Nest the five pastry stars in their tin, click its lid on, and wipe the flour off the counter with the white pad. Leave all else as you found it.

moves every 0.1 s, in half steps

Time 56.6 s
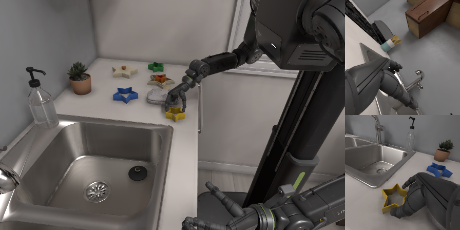C535 R512633446500585447400500500038t513504605i512574605m505537562r492534555l482532550e600589508 L519601315416483551552503585080t513510603i518411604m503411605r489410602l476412586e630578332

Rt500511500i500489500
Rt500501500i500499500
Rt500506500i501495500m500500499r500500499
Rt500511499i501490499m500500497r500500498l500501498
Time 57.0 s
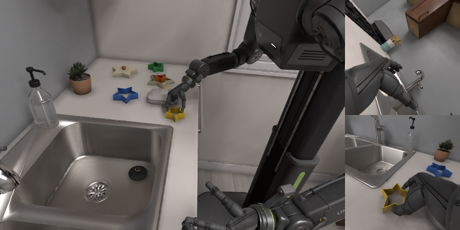C535 R512633446500585447400500500028t513511605i513567606m505537562r492534555l482533550e600589508 L519601315416483551552503585080t513510603i518411604m503411605r489410602l476412586e630578332

Rt501517497i502483497r500500497l501500498
Rm500500497l501500498
Rt501516497i501484497m500500497r500500498l501500498
R499486503r500500498
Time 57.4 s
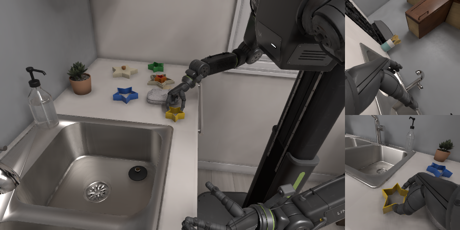C535 R512633446500585447400500501025t513513604i513565605m505537558r492534552l483533547e600589508 L519601315416483551552503585080t513510603i518411604m503411605r489410602l476412586e630578332

R499462505500502500500m500500497r500500498l500500498
R497436518500508500500r500500498l500500498
R493418539500516500500
R491420566500526500500m500500498r500500498l500501498
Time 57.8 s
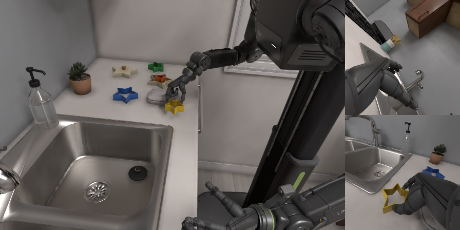C535 R511624450497585447400500506025t513513604i512565605m505537555r492534550l482533545e600588509 L519601315416483552552503585080t513510603i518411604m503411605r489410602l476412586e630578332

R485438591500534500500
R482462609500542500500
R481480619500546500500m500501499r499501499l500501499
R480494625500550500500
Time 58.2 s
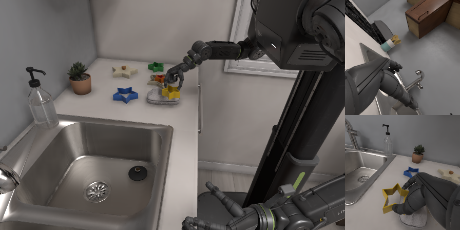C535 R508617466486584448404500527025t513513604i512565605m505537553r492534548l482534543e605585512 L519601315416483552552503585080t513510603i518411604m503411605r489410602l476412586e630578332

R480498625500550500500
R480502625500550500500
R480502625502550499500r500501499
R480502625502550499500
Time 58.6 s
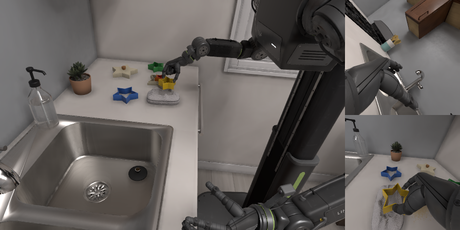C535 R504617486473584454414501551025t513513604i512565605m505538553r491535547l482535543e610584511 L519601315416483552552503585080t513510603i518411604m503411605r489410602l476412586e630578332

R477502624502550499500e500510484
R477502624503550501500e492512484
R477502624503550501500
R479504620503550501500
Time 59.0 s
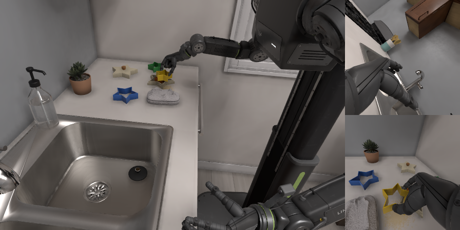C535 R501617503463585462428500570025t513513604i512565605m505538553r491535547l482535543e609586508 L519601315416483552552503585080t513510603i518411604m503411605r489410602l476412586e630578332

R479510616500548500500
R484522601500542500500
R487534578500532500500
R491536550502522499500
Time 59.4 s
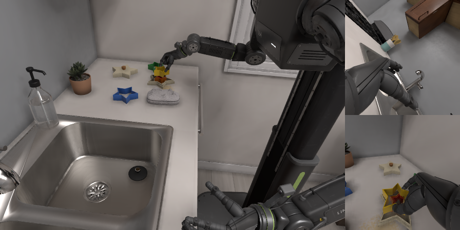C535 R497620521455584471447501585025t513513604i512565605m505538553r491535547l482535543e605589505 L519601315416483552552503585080t513510603i518411604m503411605r489410602l476412586e630578332

hold
hold
R500504504
hold
hold
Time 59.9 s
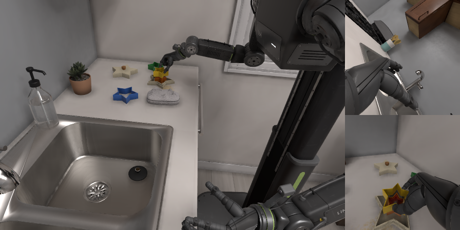C535 R497623523454585474451500587025t513513604i512565605m505538553r491535547l482535543e604590504 L519601315416483552552503585080t513510603i518411604m503411605r489410602l476412586e630578332

hold
hold
R502504499499502503500
R502508499499502505500
R502516499
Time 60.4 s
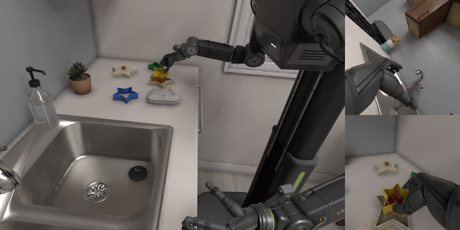C535 R497624523453584474451500587025t513513604i512565605m505538553r491535547l482535543e604590503 L519601315416483552552503585080t513510603i518411604m503411605r489410602l476412586e630578332

R502524499500502504500
R502532499
R500536500
R500536500
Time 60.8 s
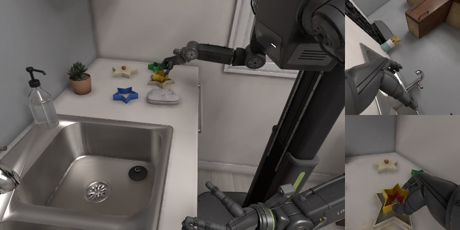C535 R497628523451584474452499588025t513513604i512565605m505538553r491535547l482535543e604591501 L519601315416483552552503585080t513510603i518411604m503411605r489410602l476412586e630578332

R500534500
R502524499t500516497r500501500
R502514499
hold
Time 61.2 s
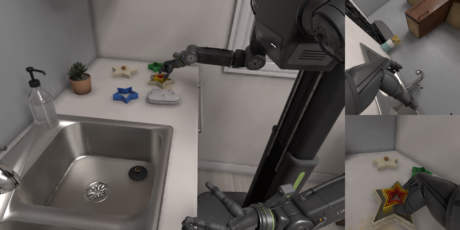C535 R497632523451584474452499588025t512513604i512565605m505538553r492536547l482535543e604592499 L519601315416483552552503585080t513510603i518411604m503411605r489410602l476412586e630578332

hold
hold
Rt501512498i502489498
Rt500504500i500496500
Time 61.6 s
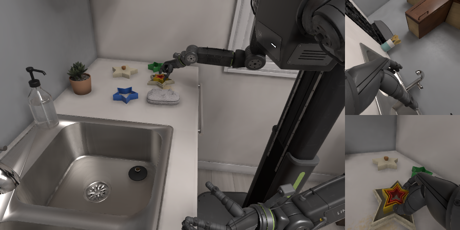C535 R497632523451584474452499588025t512513604i512565605m505538553r492536547l482535543e604592499 L519601315416483552552503585080t513510603i518411604m503411605r489410602l476412586e630578332

Rt500499500i500501500
Rt500498500
Rt500498500i500501500
Rt500498500i500502500
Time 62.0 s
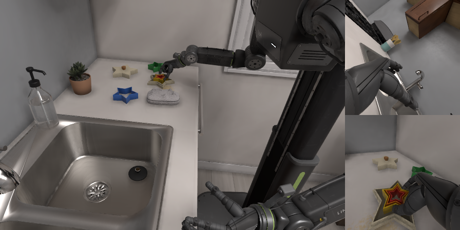C535 R497632523451584474452499588029t512511604i512567605m505538553r492536547l482535543e604592499 L519601315416483552552503585080t513510603i518411604m503411605r489410602l476412586e630578332

Rt500495500i500505500m500500501r500499501l500500501
Rm500499505r500499504l501498502
R500500500498500501500m500498506r500499503l500498504
Rm500499506r500499505l500499503
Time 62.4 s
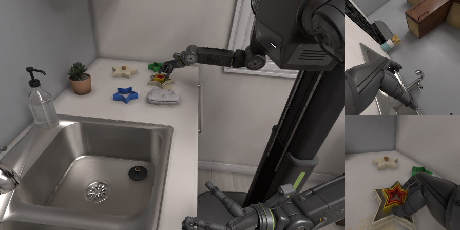C535 R497632523451583474452499588034t512507604i512572605m505536558r492535550l482533546e604592499 L519601315416483552552503585080t513510603i518411604m503411605r489410602l476412586e630578332

R500496500t500499500m500500505r500499504l500500502
R500482500r500499504l500500501e503494512
R500464504500502500500r500500502l500500501
R497448523500508500500r500500502l500500501
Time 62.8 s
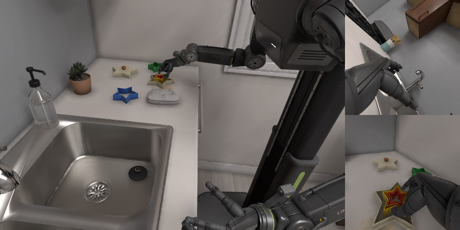C535 R497629523451583474452499588035t512507604i512572605m505536562r492534555l482533547e604591500 L519601315416483552552503585080t513510603i518411604m503411605r489410602l476412586e630578332

R495440545499516503500r500500501l500500501
R488448577499528503500l501500501
R485464603499536503500l501500501
R484482620498542504500l500500501
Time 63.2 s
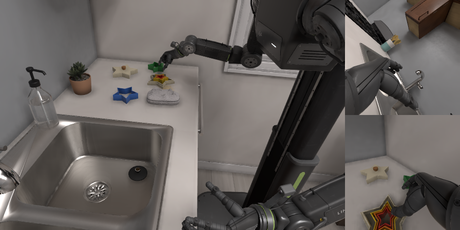C535 R495622536447582481466500594035t512507604i512572605m505537562r492534556l482533549e601591502 L519601315416483552552503585080t513510603i518411604m503411605r489410602l476412586e630578332

R483492627499546505500l500500502e439504507
R482502625499546505500l500500501
R483508618500544504500
R486518597499536503500
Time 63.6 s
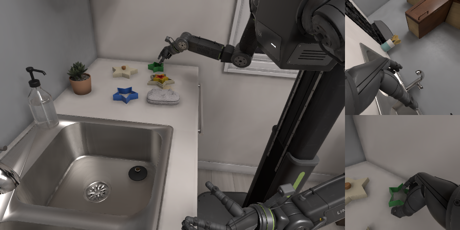C535 R492622555441581493489500599035t512507604i512572605m505537562r492534556l482533550e591591504 L519601315416483552552503585080t513510603i518411604m503411605r489410602l476412586e630578332

R491524571499528503500
R495520543
hold
hold
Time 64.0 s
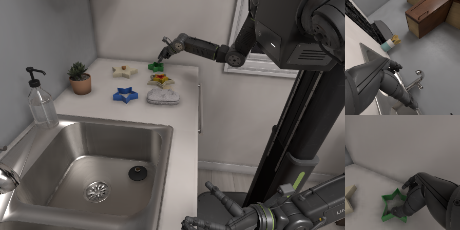C535 R491625563440580498498501600035t512507604i512572605m505537562r492534556l482533550e585591504 L519601315416483552552503585080t513510603i518411604m503411605r489410602l476412586e630578332

hold
R502500499
hold
R502506499t500495500i500506500
R502516499502502499500t500493500i500507500
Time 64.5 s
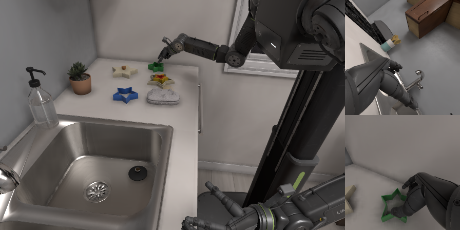C535 R491625563440580499498500600037t512506604i512573605m505537562r492534556l482533550e584591504 L519601315416483552552503585080t513510603i518411604m503411605r489410602l476412586e630578332

R502528499
R502534499
R500536500
R502536499
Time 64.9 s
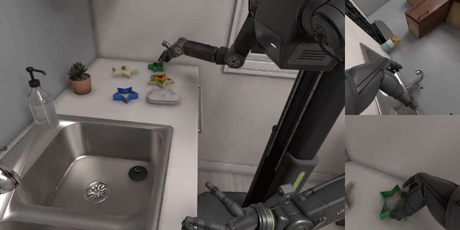C535 R491631563441580500499500600046t512499604i512579605m505537562r492534556l482533550e583592502 L519601315416483552552503585080t513510603i518411604m503411605r489410602l476412586e630578332

R502528499
hold
hold
hold
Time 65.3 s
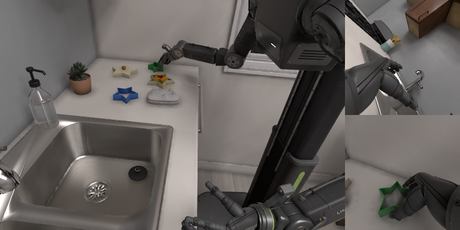C535 R491634563441581500499500600046t512499604i512579605m505537562r492534556l482533550e583592501 L519601315416483552552503585080t513510603i518411604m503411605r489410602l476412586e630578332

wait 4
R501498502
hold
hold
Rt500506500i500494500
Rt500511500i500489500
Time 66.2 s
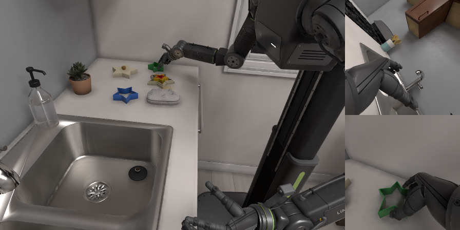C535 R491634563441581500499500600041t512502604i512575605m505537562r492534556l482533550e582592501 L519601315416483552552503585080t513510603i518411604m503411605r489410602l476412586e630578332

Rt501504500i501496500
Rt501509500i501492500m500500498r500500498l500500499
Rt500501500i500497500m500500501r499500500l501500500
Rt500507500i500491500m500500499r500500499l500500499
Rt501512499i501486499m500500497r500500498l500500498
Rt501515499i501485498m500500497
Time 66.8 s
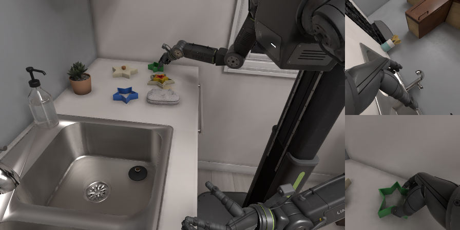C535 R491634563441581500499500600033t512507605i513569605m505537561r492534554l482533549e582592501 L519601315416483552552503585080t513510603i518411604m503411605r489410602l476412586e630578332

R502486496t501517498i501484498m500500497r500500498l501500498
R503466493500498500500m500500497r500500498l501501498e513496511
R504444479500492500500r500500498
R507428458500484500500i502484498m500500497r500500498l500500498
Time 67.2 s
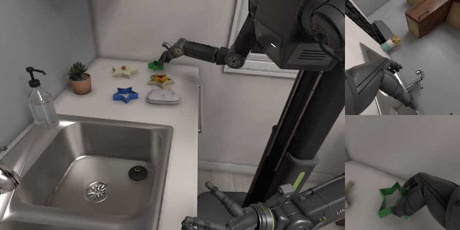C535 R491630562441581499498500600032t513508604i512569605m505537557r492534551l482534546e584592502 L519601315416483552552503585080t513510603i518411604m503411605r489410602l476412586e630578332

R514432431500474500500
R517446408500464500500m500500498r500500498l500500498
R520468390498458501500
R519484381497454499500e571492506
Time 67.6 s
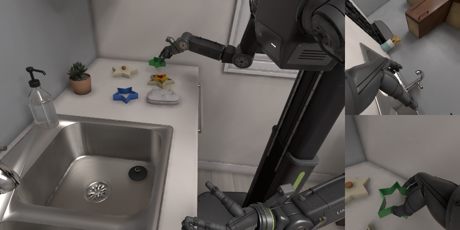C535 R493621549442581490482499598032t513508604i513569605m505537554r492533549l482534544e593592503 L519601315416483552552503585080t513510603i518411604m503411605r489410602l476412586e630578332

R519496381497454499500m500501499r500501498l500501499e568488508
R518502384498454501500
R516510399498460501500
R514518419498468501500
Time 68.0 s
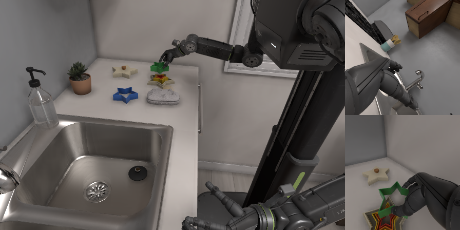C535 R496620531446581476460500592033t513508604i513569605m505538553r492534548l482535543e603590503 L519601315416483552552503585080t513510603i518411604m503411605r489410602l476412586e630578332

R510518443498478501500
R506514468m500500499r500501500
hold
hold
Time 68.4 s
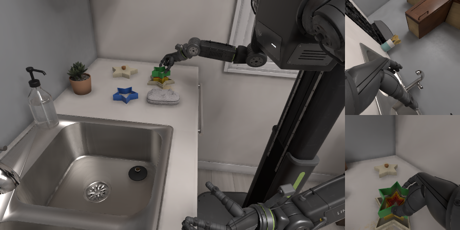C535 R497623524448581471451500587033t513508604i513569605m505538553r492535548l482535543e606590503 L519601315416483552552503585080t513510603i518411604m503411605r489410602l476412586e630578332

hold
Rr499501499
R500500500
R500506500
R500512500499500503500
R500522500
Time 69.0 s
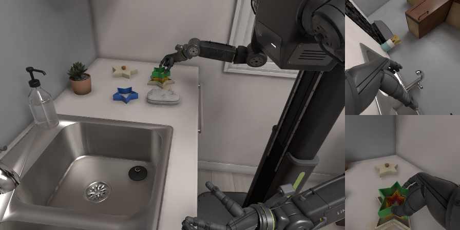C535 R497623524448580471451500587033t513508604i513569605m505538552r491536547l482535543e606590502 L519601315416483552552503585080t513510603i518411604m503411605r489410602l476412586e630578332

R500528500
R500532500501500502500
R500532500
R502534499
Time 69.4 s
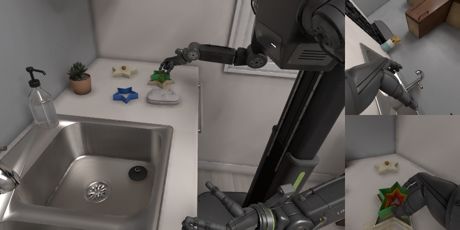C535 R497628524447580471451499587033t513508604i513569605m505538552r491536547l482535543e606591501 L519601315416483552552503585080t513510603i518411604m503411605r489410602l476412586e630578332

R502532499
R502522499
hold
hold
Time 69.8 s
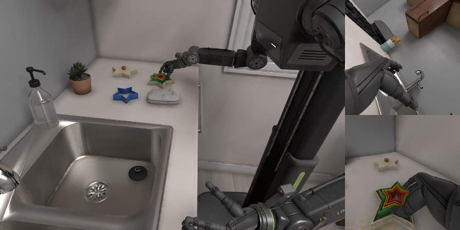C535 R497632523447580471451499587033t513508604i513569605m505538552r491536547l482535543e606591500 L519601315416483552552503585080t513510603i518411604m503411605r489410602l476412586e630578332

hold
R501500502
hold
Rt500508500i501492500
Rt500499500i500499500
Ri500501500
Rt500499500i500501500
Rt500499500i500502500
